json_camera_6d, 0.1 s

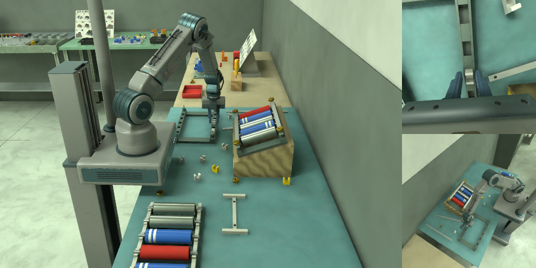R 64 -67 1757, 3 89 46, 100 1 -9, 25. Base. Camera 1637, -3 -89 -46
{"arm": {"position": [0.064, -0.067, 1.757], "rotation": [0.083, -0.458, 0.885, 0.996, 0.011, -0.087], "gripper": 0.025}, "base": [0.000, 0.000, 0.000]}

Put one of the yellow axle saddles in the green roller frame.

{"arm": {"position": [0.063, -0.089, 1.746], "rotation": [0.083, -0.459, 0.885, 0.996, 0.012, -0.088], "gripper": 0.025}, "base": [0.000, 0.000, 0.000]}
